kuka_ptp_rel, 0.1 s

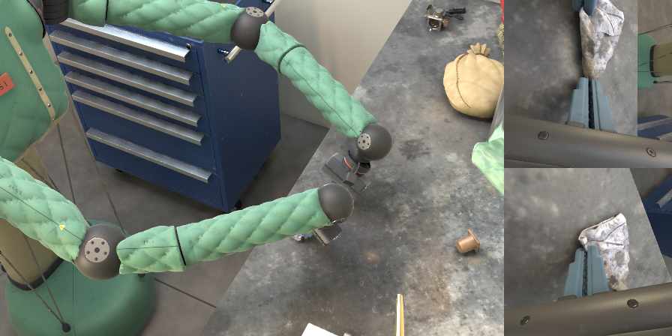R joints 68 5 -67 54 82 -102 158, 894 103 19, -38 15 -91, -85 34 40, 2. L joints 69 34 -74 65 109 -93 -67, 892 204 21, -40 -46 -79, -91 20 35, 2. Torso joints 707. Camera 1302 -731 1310, -37 56 -75, 87 48 -7

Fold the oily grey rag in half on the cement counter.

R: GRIP(0.0)
L: GRIP(4.7)
